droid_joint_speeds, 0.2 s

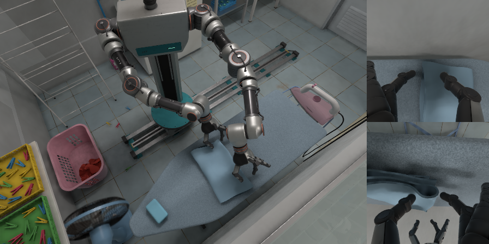R joints 75 -15 -75 45 -134 61 120, 682 233 924, 53 29 -80, -54 84 -5, 51, tips 0 -35 145, 23 102 129, 0 33 147, -23 99 132. L joints 89 21 -100 31 -103 51 -51, 883 329 968, 59 19 -79, 35 -94 3, 50, tips 0 35 145, 23 -102 129, 0 -33 147, -23 -103 129. Torso joints 697. Base. Camera 1074 71 1913, -48 1 -88, 13 99 -7

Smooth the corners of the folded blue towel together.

[0.10, -0.29, -0.08, -0.44, -0.05, 0.21, -0.17, 0.60, 0.000, 0.000, 0.000, 0.000, 0.000, 0.000, 0.000, 0.000, 0.000, 0.000, 0.000, 0.000, 0.00, 0.00, 0.00, 0.00, 0.00, 0.00, 0.00, 0.60, 0.000, 0.000, 0.000, 0.000, 0.000, 0.000, 0.000, 0.000, 0.000, 0.000, 0.000, 0.000, 0.000, 0.000, 0.000, 0.00]
